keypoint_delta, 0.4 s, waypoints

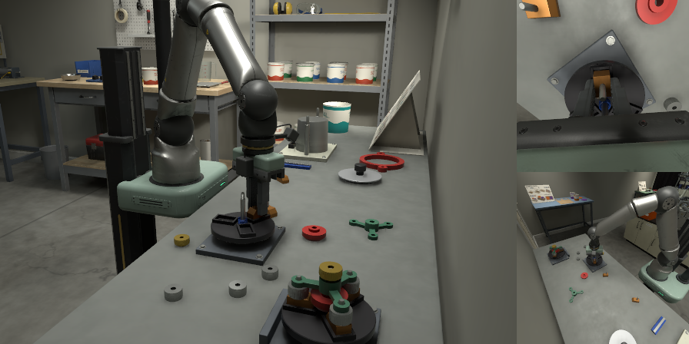R 0 351 858, 0 100 0, 66 0 -76, 20. Base. Camera 1271, 0 30 95, 100 0 0

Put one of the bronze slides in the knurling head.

R500507500513499485487499515 B500500500
